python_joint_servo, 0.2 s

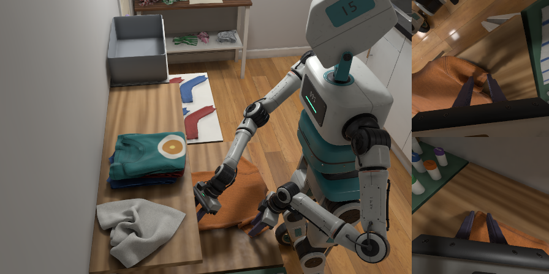R joints 56 -14 -80 42 -159 47 53, 631 149 795, 63 23 -75, 34 -94 0, 36. L joints 14 54 -48 128 -148 72 34, 372 198 788, 34 -16 -93, 42 91 1, 39. Torso joints 399. Base. Camera 683 1021 2006, -11 -74 -66, -99 15 0
right.servo_j([0.985, -0.252, -1.397, 0.727, -2.768, 0.826, 0.932])
right.gripper.move(0.036)
left.servo_j([0.241, 0.945, -0.843, 2.230, -2.583, 1.258, 0.598])
left.gripper.move(0.039)
torso.move(0.399)
base.move(0.000, 0.000, 0.000)

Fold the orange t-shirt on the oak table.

right.servo_j([0.982, -0.257, -1.399, 0.714, -2.770, 0.816, 0.933])
left.servo_j([0.237, 0.942, -0.846, 2.223, -2.589, 1.251, 0.597])
